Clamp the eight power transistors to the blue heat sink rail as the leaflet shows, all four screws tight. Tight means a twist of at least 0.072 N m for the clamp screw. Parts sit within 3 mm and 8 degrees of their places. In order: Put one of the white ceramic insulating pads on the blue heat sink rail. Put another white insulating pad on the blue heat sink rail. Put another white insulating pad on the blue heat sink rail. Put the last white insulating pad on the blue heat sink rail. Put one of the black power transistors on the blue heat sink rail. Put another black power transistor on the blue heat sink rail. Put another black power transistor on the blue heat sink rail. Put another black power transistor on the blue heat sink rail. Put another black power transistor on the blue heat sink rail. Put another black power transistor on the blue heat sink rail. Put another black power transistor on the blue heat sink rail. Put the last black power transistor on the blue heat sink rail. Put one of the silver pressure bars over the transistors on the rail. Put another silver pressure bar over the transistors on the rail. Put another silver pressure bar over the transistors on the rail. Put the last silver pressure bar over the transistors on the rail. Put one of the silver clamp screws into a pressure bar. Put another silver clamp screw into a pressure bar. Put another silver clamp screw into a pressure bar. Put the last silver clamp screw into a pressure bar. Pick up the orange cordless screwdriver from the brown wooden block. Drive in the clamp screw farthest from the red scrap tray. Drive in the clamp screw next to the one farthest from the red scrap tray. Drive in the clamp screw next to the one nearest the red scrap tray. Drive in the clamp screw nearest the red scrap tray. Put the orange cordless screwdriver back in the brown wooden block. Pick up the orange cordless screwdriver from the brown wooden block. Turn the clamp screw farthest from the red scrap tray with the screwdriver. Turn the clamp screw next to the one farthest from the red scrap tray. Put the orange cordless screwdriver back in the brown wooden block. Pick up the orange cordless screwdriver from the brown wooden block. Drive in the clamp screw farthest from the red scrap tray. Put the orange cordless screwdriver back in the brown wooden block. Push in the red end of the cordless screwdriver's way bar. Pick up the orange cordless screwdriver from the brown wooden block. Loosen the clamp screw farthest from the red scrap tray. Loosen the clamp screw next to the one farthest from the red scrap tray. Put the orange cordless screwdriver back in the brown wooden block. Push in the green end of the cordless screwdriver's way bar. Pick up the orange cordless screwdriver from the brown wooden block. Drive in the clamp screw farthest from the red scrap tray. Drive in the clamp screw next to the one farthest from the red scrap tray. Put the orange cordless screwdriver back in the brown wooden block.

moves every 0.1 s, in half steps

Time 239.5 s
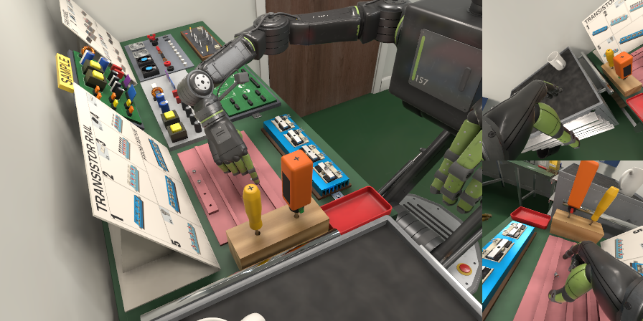C542 R489645403530595509527500404048t515504623i515590626m506543574r490540566l479539560e509599480 L559577325500600500587500549096t515512623i521394624m504394625r487393622l472396602e626585315

R503498503490500533500t500510489i500491487e499476550
R503498503490500533500t501511485i501489482
R506498502490500534500t501511488i501491485
R506498502490502534500t501512493i501491494
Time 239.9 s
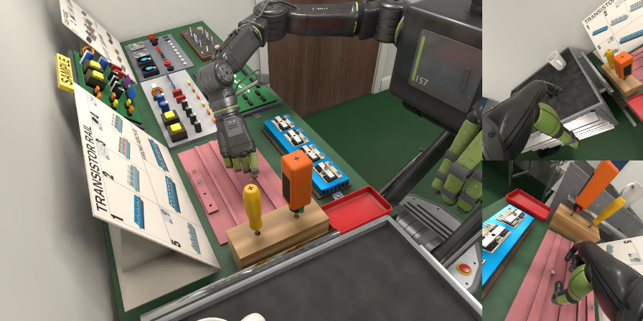C542 R489646403504600501527500404027t516518608i516577608m506543574r490540566l479539560e509594491 L559577325500600500587500549096t515512623i521394624m504394625r487393622l472396602e625585315

R506500502490500533500t501509497i502489499
R505504504490500533500t501511499i501488500
R503504503490500533500t501507500i501495500
R503504503490500533500i501495500
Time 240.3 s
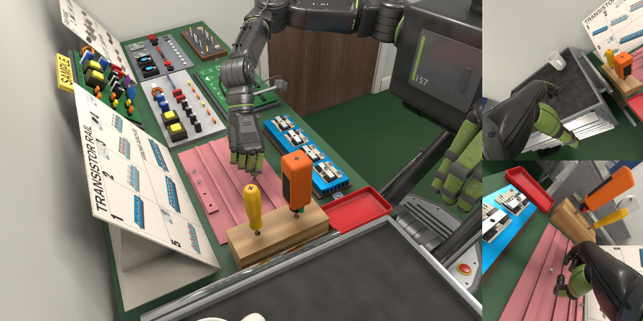C542 R488647403479598494527500404010t517529607i518566608m506543574r490540566l479539560e510592499 L559577325500600500587500549096t515512623i521394624m504394625r487393622l472396602e625585315

R506504502490500533500i500499500
R507504504490500534500t500499498i501493497m500500499r500500499l500501499
R507506504490500534500t500499500i500499500m499500500r500501500l500501500
R506504502490500533500t500503498i501495498r500500499l500500499e504488514
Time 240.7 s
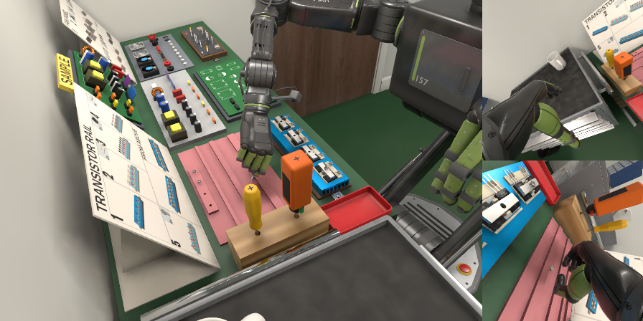C542 R489648403455589488527500404008t518529606i518561607m506543574r490540566l479539559e511590505 L559577325500600500587500549096t515512623i521394624m504394625r487393622l472396602e625585315

R506506502490500533500t501511496i502491496m500500497r500500497l500500498
R504504501491500529500t500502500i500499500m501500500r501500500l501500500
R501502502495500517500t500498502i499505502m500500501r500500501l500500501
Ri498507503r500500502
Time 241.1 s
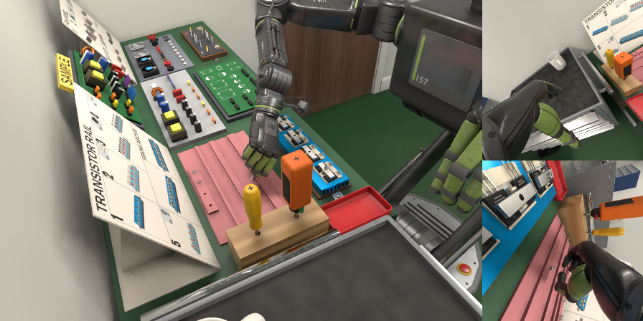C542 R489648403441579483527500404004t518533606i518561607m506543574r490540566l479539559e511591507 L559577325500600500587500549096t515512623i521394624m504394625r487393622l472396602e626585315

R501498502l500500501
hold
R502500501499498502500
R506504500500496506500
R511510499499494510500
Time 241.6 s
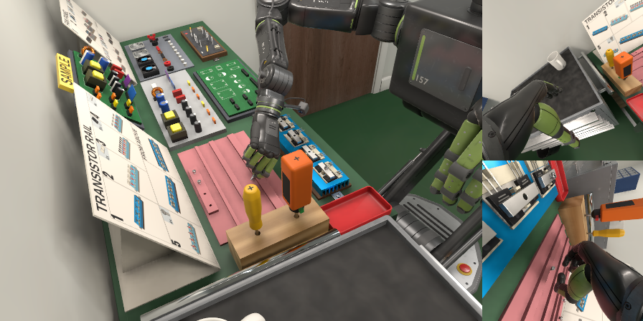C542 R489649403440578482528500404006t518532606i518563607m506543574r490540566l479539560e511592507 L559577325500600500587500549096t515512623i521394624m504394625r487393622l472396602e626585315

R508514500498496508500
R504514501
R502514501
R502510501
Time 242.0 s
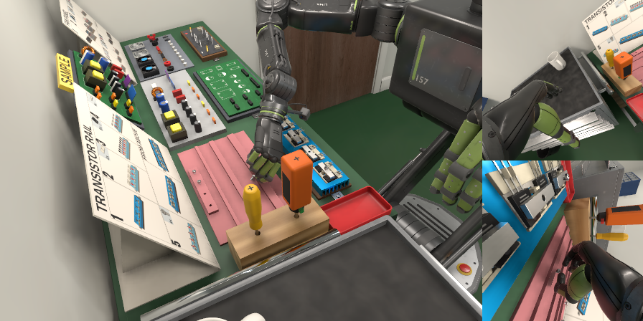C542 R490652402437576481530500405006t518532606i518563607m506543574r490540566l479539560e511595507 L559577325500600500587500549096t515512623i521394624m504394625r487393622l472396602e626585315

R501506502
hold
hold
hold
R500496500
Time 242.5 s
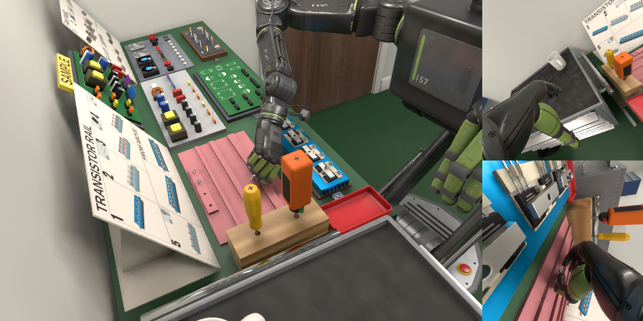C542 R490653403438576481530500405006t518532606i518563607m506543574r490540566l479539560e511596508 L559577325500600500587500549096t515512623i521394624m504394625r487393622l472396602e626585315

hold
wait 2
R500498500
R498498499
hold
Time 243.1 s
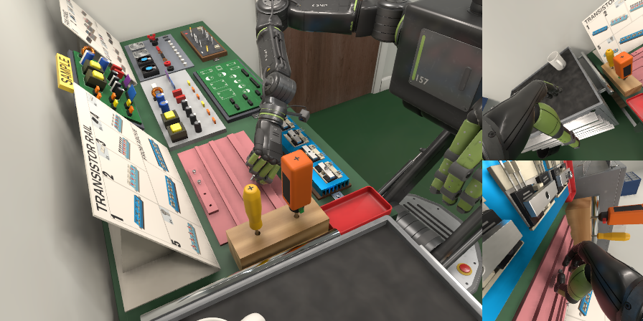C542 R489653402437576481530500405006t518532606i518563607m506543574r490540566l479539560e511596507 L559577325500600500587500549096t515512623i521394624m504394625r487393622l472396602e626585315

hold
hold
Rt500505500i501495500
hold
hold
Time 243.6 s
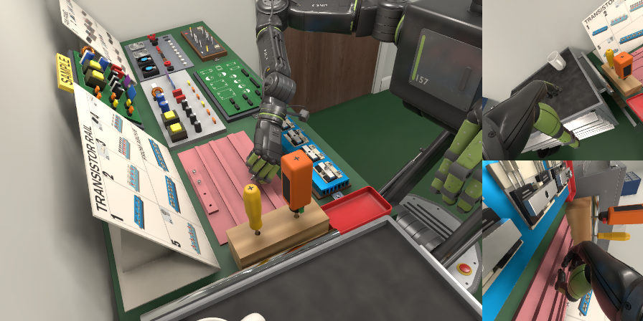C542 R489653402437576481530500405000t518536606i519559608m506543574r490540566l479539560e511596507 L559577325500600500587500549096t515512623i521394624m504394625r487393622l472396602e626585315

Ri500495500
hold
Rt499497500i500495500
Rt500498500i500499500
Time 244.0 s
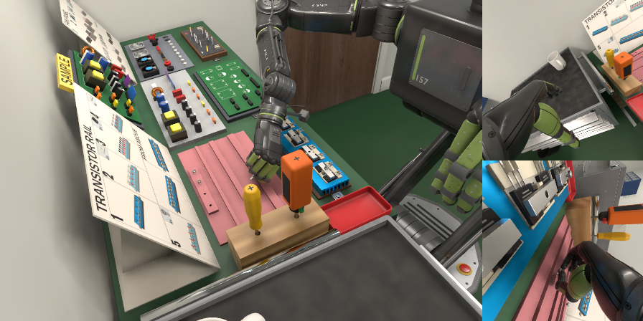C542 R489653402437576481530500405000t517535606i519554608m506543574r490540566l479539560e511596507 L559577325500600500587500549096t515512623i521394624m504394625r487393622l472396602e626585315

Rt500502499i500497499m500501499r500500499l500500499
Ri501497498m500500497r500500497l501500497
Rt500503499m500500497
Rm500500497r500500497l501500497
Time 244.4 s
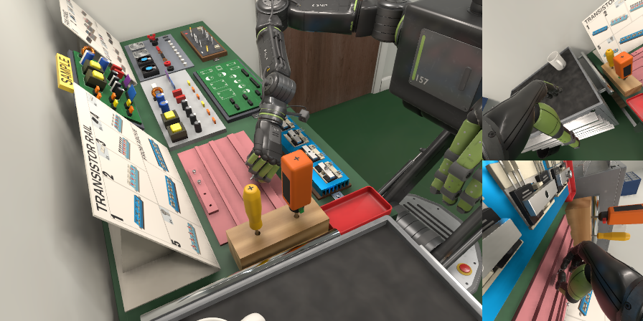C542 R489653402437576481530500405000t517536606i519554608m506543571r490540563l479539557e511596507 L559577325500600500587500549096t515512623i521394624m504394625r487393622l472396602e626585315

Rm500500497r500500497
Rt500504498m500500497r500500497l500500498
R502496501r500501498l500501498
R502494501
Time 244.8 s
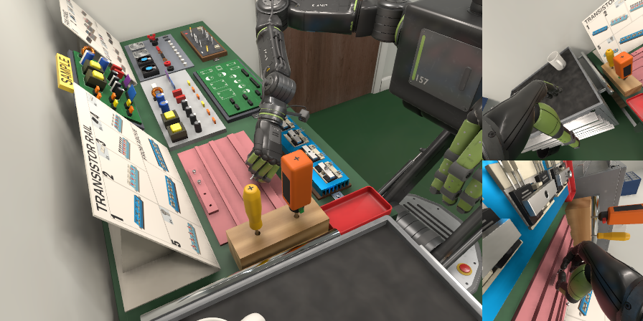C542 R489653402437576481530500405000t517536606i519554608m506543567r490541560l479540554e511596507 L559577325500600500587500549096t515512623i521394624m504394625r487393622l472396602e626585315

R501490498501506496500m500501499r500501499l500501499
R501486498503518489500
R501482498503528482500
R500482500504530480500
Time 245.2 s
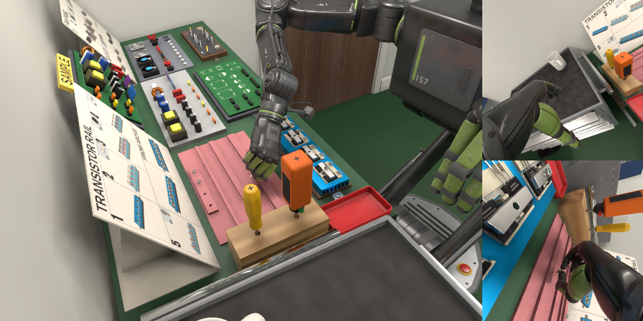C542 R489650402445583493513500401000t517536606i519554608m506544567r490541560l479541554e510594503 L559577325500600500587500549096t515512623i521394624m504394625r487393622l472396602e626585315

R500484500502530480500
R500486500502530480500
R500486500500530479500e498484480
R502486501498530480500
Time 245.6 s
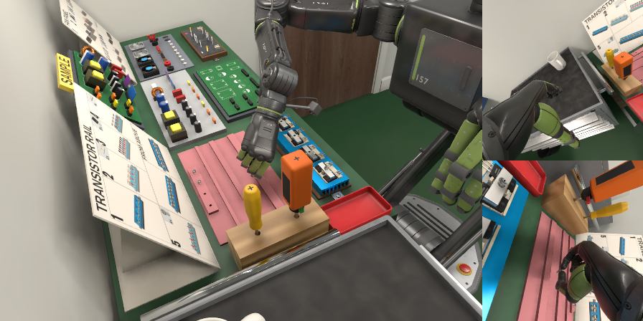C542 R490648402456590503493500400000t517536606i519554608m506544567r490541560l479541554e510592500 L559577325500600500587500549096t515512623i521394624m504394625r487393622l472396602e626585315

R506488502498530480500
R509490505498530480500
R509490505496528480500
R511492505494528479500
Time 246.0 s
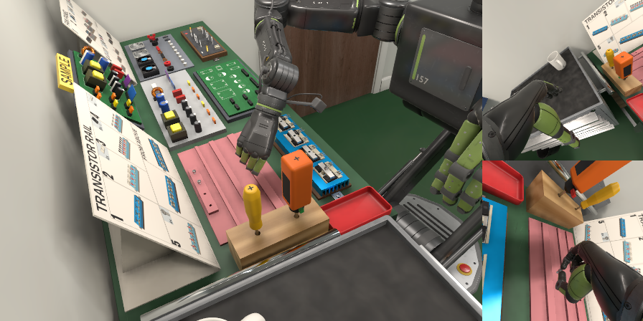C542 R492646403472596509471500404000t517536606i519554608m506544567r490541560l479541554e510591498 L559577325500600500587500549096t515512623i521394624m504394625r487393622l472396602e626585315

R510494507493530481500
R512496508493530481500
R513496506491530481500
R511496505491530483500
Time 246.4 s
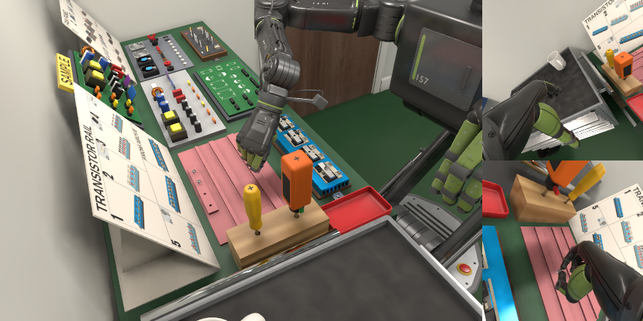C542 R495646404488599507450500414000t517536606i519554608m506544567r490541560l479541554e510592498 L559577325500600500587500549096t515512623i521394624m504394625r487393622l472396602e626585315

R510498507489530482500e501502504
R508498507488530484500e501504511
R505496506491522489500e501502504
R503498503495510494500
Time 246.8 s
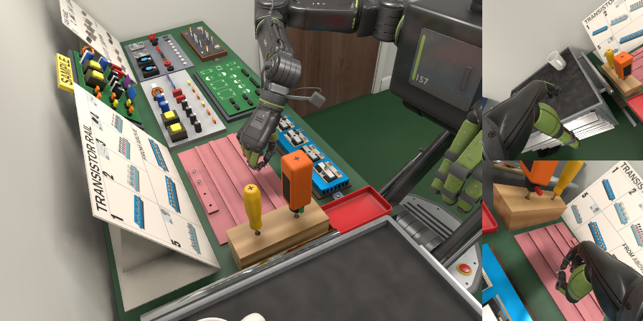C542 R497646405499600501434500425000t517536606i519554608m506544567r490541560l479541554e510593500 L559576325500600500587500549096t515512623i521394624m504394625r487393622l472396602e626585315

Rt502504498i500497499r499501499
hold
hold
R499490504
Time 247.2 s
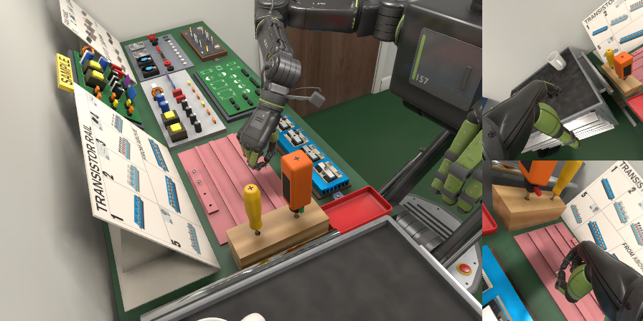C542 R497646405500600501434500425000t519536606i519554609m506544567r490542559l479541554e510592500 L559577325500600500587500549096t515512623i521394624m504394625r487393622l472396602e626585315

R501480504500502500500
R512470508500508500500
R528466511500516500500
R542470519500524500500
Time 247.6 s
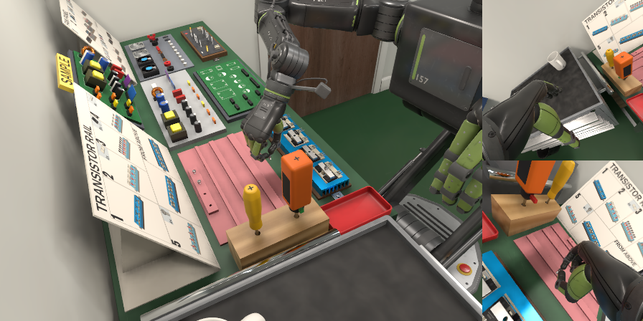C542 R501640406500600500428500431000t519536606i519554609m506544567r490542559l479541554e510590500 L559577325500600500587500549096t515512623i521394624m504394625r487393622l472396602e626585315

R555480527500530500500
R560488529500534500500t500503499
R563492525500534500500e499478481
R566500524500532500500
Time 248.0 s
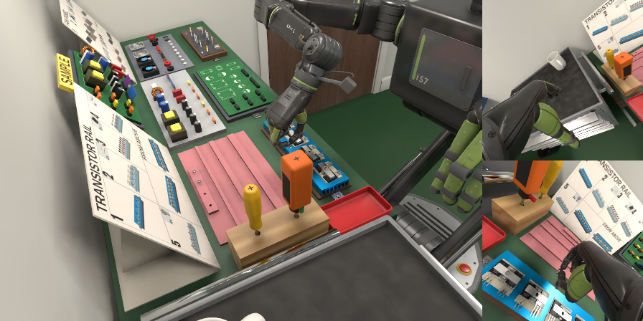C542 R514638412500600500413499451000t519536606i519554609m506544567r490542559l479541554e510586498 L559577325500600500587500549096t515512623i521394624m504394625r487393622l472396602e626585315

R566506524500526500500
R555516519501516498500
R540522512
R523516507
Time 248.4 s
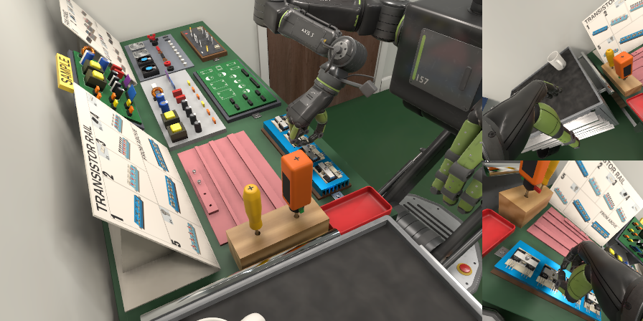C542 R524641415500600500408500460000t518536606i519554609m506544567r490542559l479541554e510586493 L559577325500600500587500549096t515512623i521394624m504394625r487393622l472396602e626585315

hold
R501500502
hold
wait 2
R498502501t499502499
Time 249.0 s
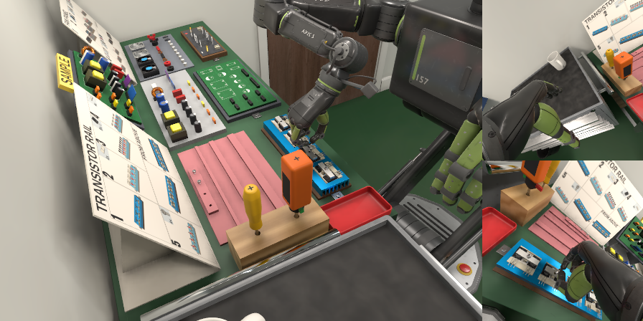C542 R525642415500600500409500460000t518536606i519554609m506544567r490542559l479541554e510587492 L559577325500600500587500549096t515512623i521394624m504394625r487393622l472396602e626585315

R497508503r500500501
R499508504m500500501l500500501
R501506502
Ri500498498m500500502r500500501
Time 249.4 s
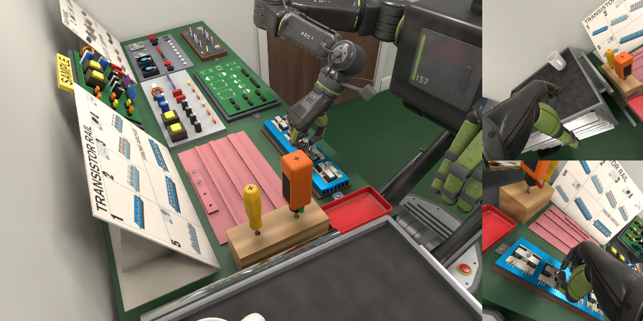C542 R524644416500600500408500460000t517536606i519554609m506544567r490542560l478541554e509588493 L559577325500600500587500549096t515512623i521394624m504394625r487393622l472396602e626585315

Rt500501499r500499501l501499501
Rr500499501
Rm500500501r500500501
R499500502l500500501
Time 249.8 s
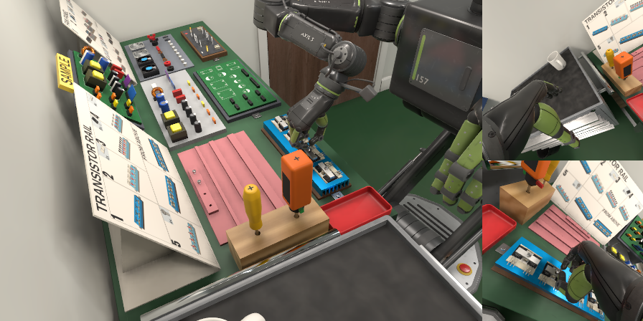C542 R524644415500600500409500460000t517536606i519554608m506544568r490541561l479540555e509588493 L559577325500600500587500549096t515512623i521394624m504394625r487393622l472396602e626585315

R501504502m500500501r500500501
R501506502
Rm500500501
hold
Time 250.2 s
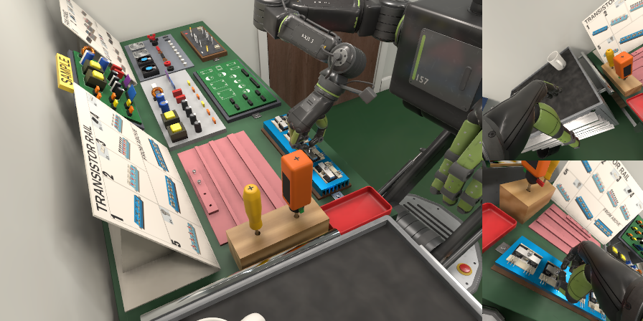C542 R524645415500600500409500460000t517536606i519554608m506544569r490541562l478540556e509589493 L559577325500600500587500549096t515512623i521394624m504394625r487393622l472396602e626585315

hold
R501500502t501503499
R503502503m500500499r500500499l501500499
R503504503i501497499
R502506501m500500498r500501498
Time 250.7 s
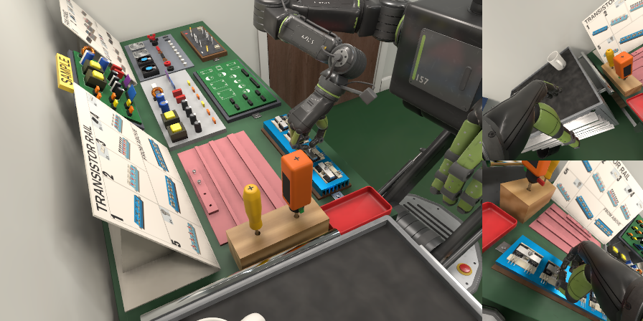C542 R524646416500600500408500460000t518536606i519554608m506544569r490541561l479540555e509589492 L559577325500600500587500549096t515512623i521394624m504394625r487393622l472396602e626585315

R502504501l500501499
R501504502
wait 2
Ri500498499
R501500502t500501500i500499500
Rt500499500i500501500
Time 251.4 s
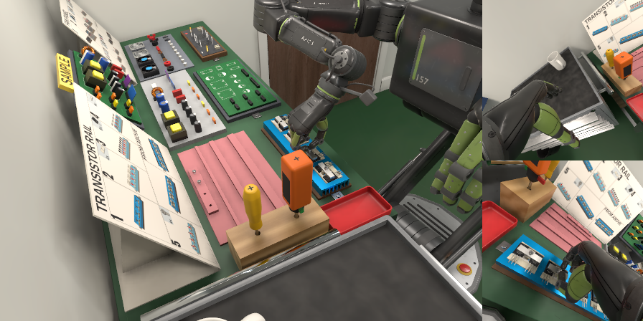C542 R524646416500600500409500460000t518535607i519554608m506544567r490542560l479541554e509590492 L559577325500600500587500549096t515512623i521394624m504394625r487393622l472396602e626585315

Rt500496500i500503500
Rt500494501i500506500
Rt500496500i499508500m500500503r500500502l500500502
Rt500499500m500500505r500498503
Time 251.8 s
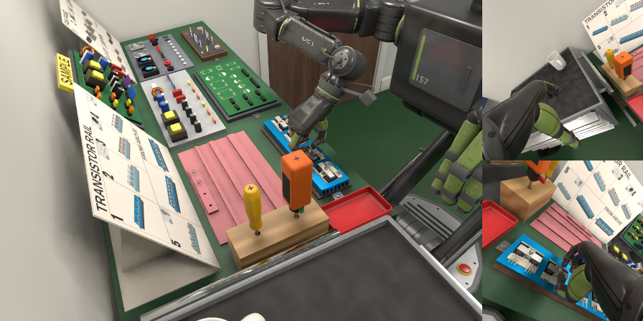C542 R525647416500600500409500460007t518531607i519562608m506543570r490541562l478541556e509590492 L559577325500600500587500549096t515512623i521394624m504394625r487393622l472396602e626585315

Ri499503500m500500505r500498503
Rm500500503r500499503l500500502
R501496502m500500502
R501492502r500500502
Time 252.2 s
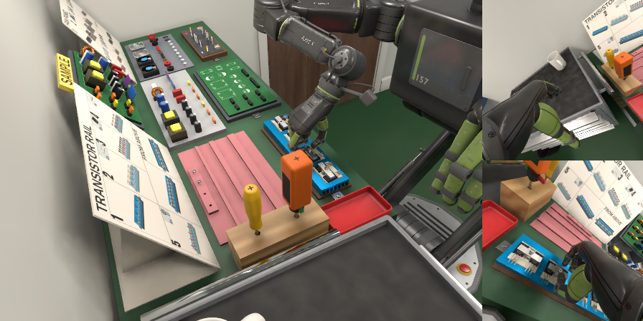C542 R525646416500600500409500460007t518531607i518563608m506543574r490540565l478541558e509590492 L559577325500600500587500549096t515512623i521394624m504394625r487393622l472396602e626585315

R501486502l500499501
R499478502r500500501
R484470499e505476510
R464466493l501499501e503480518
